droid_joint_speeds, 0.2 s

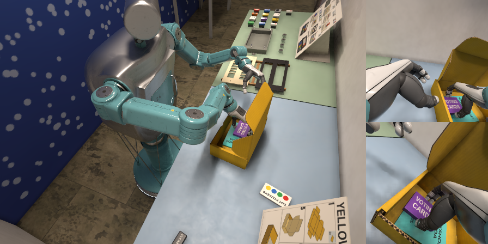R joints 98 3 -109 95 46 -82 110, 513 39 812, 2 0 -100, 99 -12 2, 54, tips 14 12 124, 21 81 125, 4 82 126. L joints 20 34 -1 118 68 -61 44, 517 180 915, 5 -85 -52, -100 -6 0, 50, tips 15 -14 124, 21 -79 126, 4 -79 125. Torso joints 227. Base. Camera 577 -598 1590, -33 57 -75, 91 39 -11

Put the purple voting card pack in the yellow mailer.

[-0.03, -0.01, -0.02, -0.02, -0.03, 0.01, 0.01, 0.59, 0.000, 0.000, 0.000, 0.000, 0.000, 0.000, 0.000, 0.000, 0.000, 0.00, 0.00, 0.00, 0.00, 0.00, 0.00, 0.00, 0.49, 0.000, 0.000, 0.000, 0.000, 0.000, 0.000, 0.000, 0.000, 0.000, 0.000, 0.000, 0.000, 0.00]
